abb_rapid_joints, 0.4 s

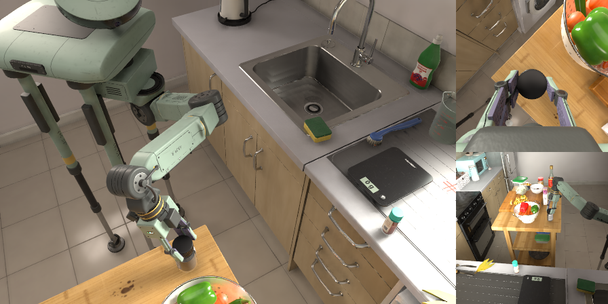R joints 21 117 83 77 84 105 82, 549 -494 117, 34 0 -94, 0 -100 0, 49. Torso joints 581. Camera 811 -857 922, -22 64 -74, 96 29 -4
MoveAbsJ [20.9,117.4,83.3,77.3,84.4,105.3,82.1], vmax, fine, tool0;
g_MoveTo 49.1;
Set_torso [580.9];

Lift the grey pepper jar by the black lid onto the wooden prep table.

MoveAbsJ [20.3,116.1,84.0,79.5,85.0,104.0,80.6], vmax, fine, tool0;
g_MoveTo 40.0;
